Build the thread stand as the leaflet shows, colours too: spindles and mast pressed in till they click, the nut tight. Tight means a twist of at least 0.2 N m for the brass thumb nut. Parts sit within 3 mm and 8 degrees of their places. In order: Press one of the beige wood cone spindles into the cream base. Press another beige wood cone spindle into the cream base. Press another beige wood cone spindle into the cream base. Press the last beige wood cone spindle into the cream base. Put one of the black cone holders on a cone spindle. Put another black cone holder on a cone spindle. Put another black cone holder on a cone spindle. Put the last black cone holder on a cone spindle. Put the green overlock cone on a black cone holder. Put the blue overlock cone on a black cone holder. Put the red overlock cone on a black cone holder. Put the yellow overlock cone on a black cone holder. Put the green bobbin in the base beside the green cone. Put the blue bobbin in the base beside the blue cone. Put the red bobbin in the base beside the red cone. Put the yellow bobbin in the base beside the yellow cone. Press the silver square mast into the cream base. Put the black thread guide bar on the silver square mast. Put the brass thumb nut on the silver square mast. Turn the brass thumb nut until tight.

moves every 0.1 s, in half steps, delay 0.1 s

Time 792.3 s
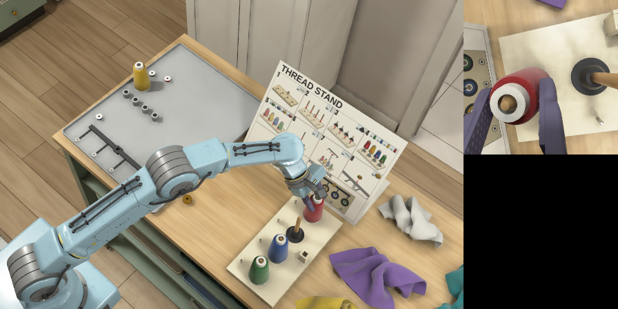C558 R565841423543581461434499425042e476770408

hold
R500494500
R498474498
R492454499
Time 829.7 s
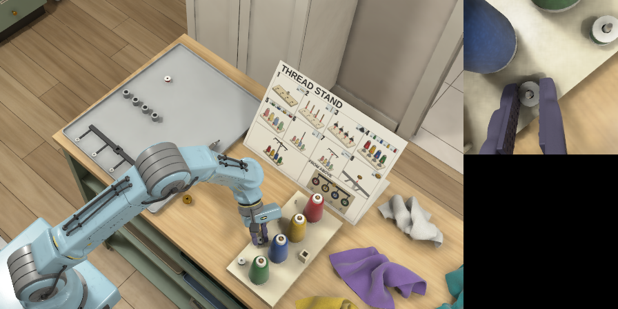C558 R528860406520578441405500468019e471761405

hold
hold
hold
R500494500
R496482499
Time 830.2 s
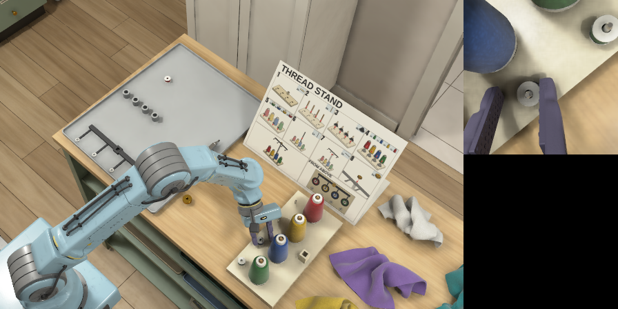C558 R528860406520578441405500468036e471761405

R494464499
R496448501
R497442505500498500500
R496444513500494500500
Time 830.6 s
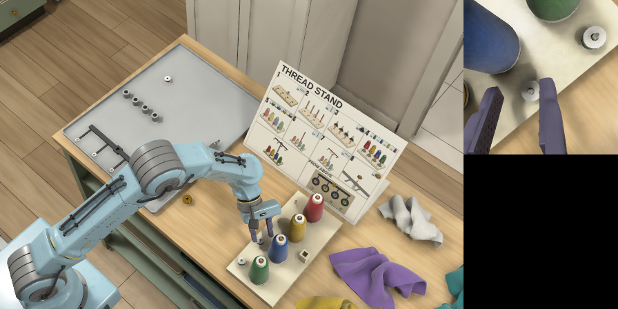C558 R527853406520578441405500468036e468756403

R488456528500490500500
R479474548500484500500
R470490568500476500500e479488520
R465500585500470500500
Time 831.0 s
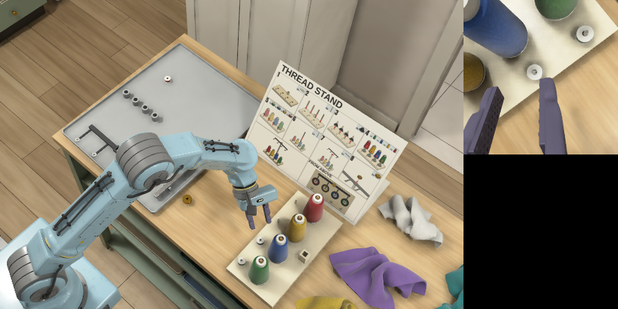C558 R524843412525578443408500461036e462750404

R458504594500466500500
R456504600500464500500
R457504598500464500500
R459504598500464500500
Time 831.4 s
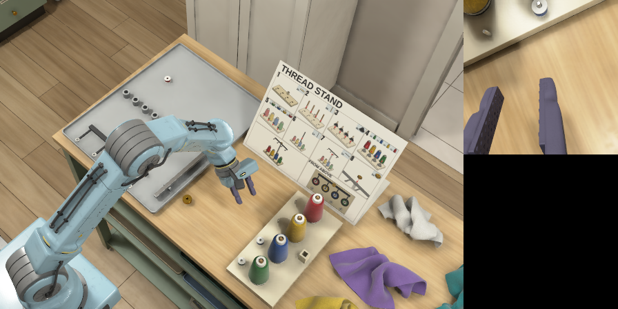C558 R515843432538578451421500439036e456748412

R457506598500464500500
R455506598500464500500e481508533
R457506598500466502500
R457506598500466502500
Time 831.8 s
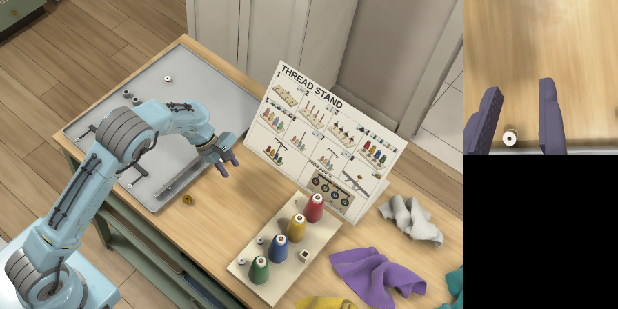C558 R506844454550578463441500419036e451749420

R456506600502464500500
R456506600502464500500
R457508600500464500500
R456510600500464500500
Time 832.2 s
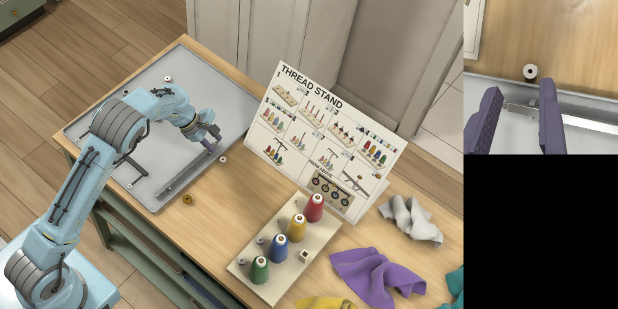C558 R496846475558579478464500407036e446752428

R453508599500464500500
R453506599500464500500e485526535
R454504601502464500500
R455504598502466500500
